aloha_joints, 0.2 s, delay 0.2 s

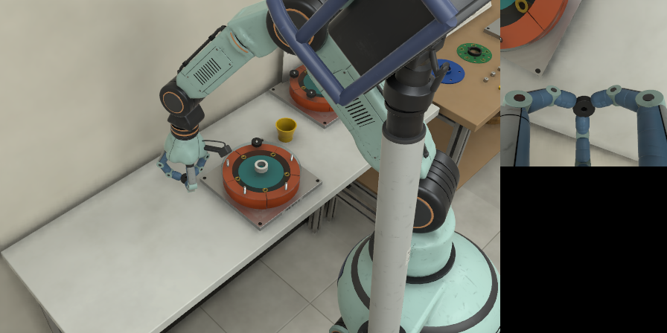R joints -11 28 106 3 37 -77, 465 103 920, 1 6 -100, 8 100 6, 22, tips 0 -19 131, 17 9 131, -17 8 132. Torso joints 288. Base. Camera -211 755 1932, 42 -55 -72, -79 -61 1
[-0.184, 0.495, 1.853, 0.054, 0.651, -1.350, 0.15, 0.000, -0.019, 0.131, 0.017, 0.009, 0.131, -0.017, 0.008, 0.132, 0.288, 0.000, 0.000, 0.000]

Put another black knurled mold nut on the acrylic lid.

[-0.152, 0.444, 1.947, 0.069, 0.627, -1.701, 0.05, 0.000, -0.017, 0.130, 0.012, 0.007, 0.129, -0.012, 0.006, 0.129, 0.288, 0.000, 0.000, 0.000]
